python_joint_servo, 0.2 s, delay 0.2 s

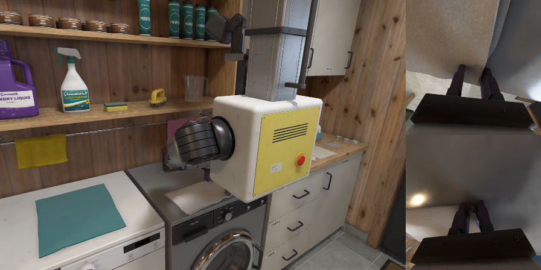R joints 85 33 -125 101 -99 45 -111, 468 -147 16, -1 17 -99, 3 -99 -17, 20. L joints 59 -10 -102 88 61 -92 105, 300 -159 16, 0 14 -99, 3 -99 -14, 33. Torso joints 420. Base. Camera -469 577 653, 77 -55 -31, -57 -82 4
right.servo_j([1.483, 0.575, -2.178, 1.763, -1.729, 0.790, -1.930])
right.gripper.move(0.020)
left.servo_j([1.025, -0.181, -1.772, 1.538, 1.071, -1.613, 1.828])
left.gripper.move(0.033)
torso.move(0.420)
base.move(0.000, 0.000, 0.000)

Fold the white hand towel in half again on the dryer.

right.servo_j([1.456, 0.588, -2.153, 1.761, -1.714, 0.734, -1.960])
right.gripper.move(0.006)
left.servo_j([1.030, -0.188, -1.792, 1.523, 1.105, -1.685, 1.830])
left.gripper.move(0.011)
